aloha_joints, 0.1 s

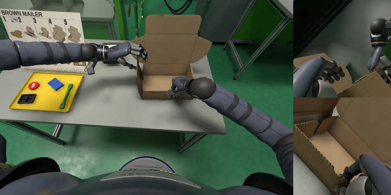R joints 34 40 -54 123 24 -78 46, 473 -111 852, 3 1 -100, 95 30 3, 0, tips 17 39 124, 22 51 126, 7 48 124, -11 45 120, -27 49 109. L joints 90 44 -119 86 24 45 55, 547 63 972, 9 -73 -68, -9 67 -74, 53, tips 15 -13 124, 21 -82 125, 4 -82 126, -12 -82 122, -28 -83 109. Torso joints 685. Camera 116 5 1382, 53 3 -85, 6 -100 0
[1.566, 0.767, -2.070, 1.497, 0.427, 0.794, 0.954, 0.56, 0.015, -0.013, 0.124, 0.021, -0.082, 0.125, 0.004, -0.082, 0.126, -0.012, -0.082, 0.122, -0.028, -0.083, 0.109, 0.597, 0.695, -0.946, 2.144, 0.426, -1.360, 0.810, 0.00, 0.017, 0.039, 0.124, 0.022, 0.051, 0.126, 0.007, 0.048, 0.124, -0.011, 0.045, 0.120, -0.027, 0.049, 0.109, 0.685]

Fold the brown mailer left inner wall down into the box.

[1.565, 0.730, -2.063, 1.489, 0.429, 0.770, 0.966, 0.52, 0.015, -0.018, 0.124, 0.021, -0.079, 0.125, 0.004, -0.080, 0.126, -0.012, -0.077, 0.122, -0.028, -0.078, 0.109, 0.586, 0.690, -0.959, 2.121, 0.419, -1.346, 0.807, 0.00, 0.021, 0.078, 0.100, 0.018, 0.027, 0.113, 0.005, 0.039, 0.119, -0.011, 0.042, 0.119, -0.027, 0.049, 0.109, 0.684]
